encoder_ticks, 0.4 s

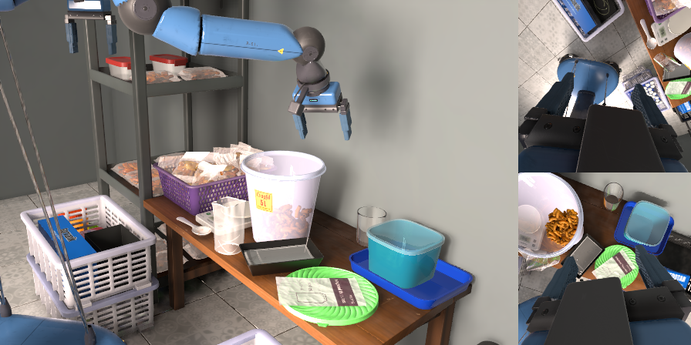R joints 70 18 66 20 -65 -61, 329 -691 783, 40 -21 -89, -27 -96 10, 94. L joints -39 23 91 0 -114 39, 453 -85 938, 0 0 -100, 0 -100 0, 94. Torso joints 723. Camera -823 -708 1082, 93 14 -33, 15 -99 2
2840,2248,2804,2272,1311,1357,94,1606,2305,3086,2048,753,2490,94,723

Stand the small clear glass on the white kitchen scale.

2830,2304,2670,2381,1503,1422,94,1606,2305,3086,2048,753,2490,94,723
